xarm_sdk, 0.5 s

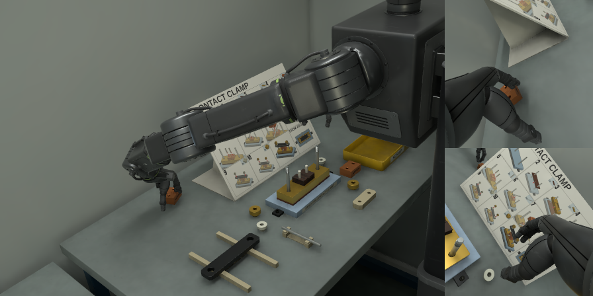R 392 -188 161, 3 1 -100, 94 33 3, 55, tips 13 5 105, 20 73 105, 5 73 106, -9 34 55, -18 33 50. L 595 238 55, -2 3 -100, -39 92 4, 81, tips 12 9 103, 20 -86 105, 5 -89 105, -8 -34 56, -18 -33 50. Base. Camera -374 922 832, 64 -60 -48, -72 -68 -11
right.set_servo_cartesian([392.1, -188.0, 161.4, 178.1, 0.1, 109.3])
right.set_gripper_position(582)
right.move_thumb(12.9, 5.3, 104.6)
right.move_index(19.7, 73.2, 105.5)
right.move_middle(5.4, 72.9, 105.7)
right.move_ring(-8.7, 34.1, 55.4)
right.move_little(-17.7, 33.1, 50.0)
left.set_servo_cartesian([594.7, 237.9, 55.1, 178.0, -0.1, -156.8])
left.set_gripper_position(850)
left.move_thumb(12.4, 9.4, 103.1)
left.move_index(19.6, -86.1, 105.3)
left.move_middle(5.3, -88.6, 105.3)
left.move_ring(-8.1, -34.0, 55.7)
left.move_little(-17.9, -33.1, 50.0)
base.move(0.0, 0.0, 0.0)

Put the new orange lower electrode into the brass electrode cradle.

right.set_servo_cartesian([391.3, -186.8, 161.9, 178.1, 0.1, 109.3])
right.set_gripper_position(584)
right.move_thumb(12.9, 5.4, 104.6)
right.move_index(19.7, 73.7, 105.5)
right.move_middle(5.4, 73.6, 105.7)
right.move_ring(-8.8, 34.2, 54.5)
right.move_little(-17.4, 33.1, 50.2)
left.set_servo_cartesian([594.7, 239.3, 54.9, 178.0, -0.1, -156.8])
left.move_index(20.0, -88.7, 104.6)
left.move_middle(5.3, -88.4, 105.3)
left.move_little(-17.4, -33.2, 49.4)
base.move(68.4, 29.4, 0.1)
